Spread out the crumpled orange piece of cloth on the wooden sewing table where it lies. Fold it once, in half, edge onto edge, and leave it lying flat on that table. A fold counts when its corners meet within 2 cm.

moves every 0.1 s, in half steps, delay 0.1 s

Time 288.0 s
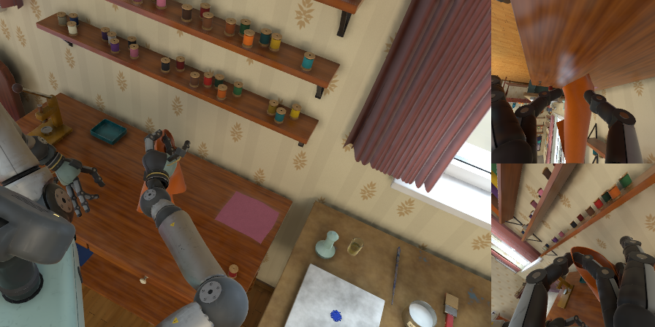C546 R474704461491496600578562509000t500494645i523578645m500506649r477578645e520678327 L419779463574567494508500600034t500527645i523397629m500475647r477398629e364657438

hold
hold
hold
hold
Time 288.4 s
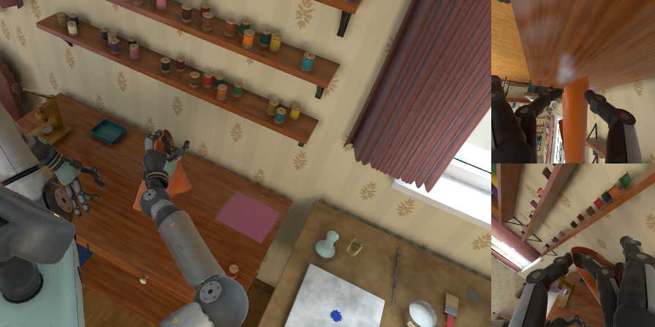C546 R474704461491496600578562509000t500494645i523578645m500506649r477578645e520678327 L419779463574567494508500600034t500527645i523397629m500475647r477398629e364657438

hold
hold
hold
hold
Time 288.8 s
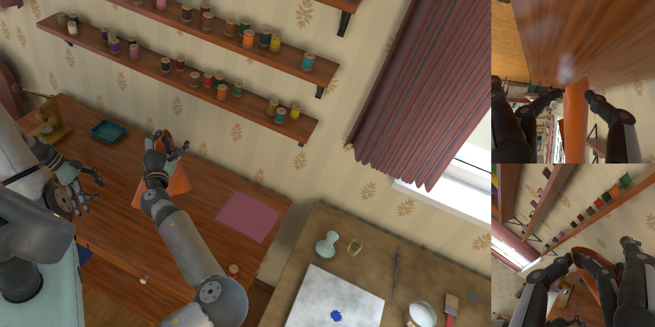C546 R474704461491496600578562509000t500494645i523578645m500506649r477578645e520678327 L419779463574567494508500600034t500527645i523397629m500475647r477398629e364657438

hold
hold
hold
hold
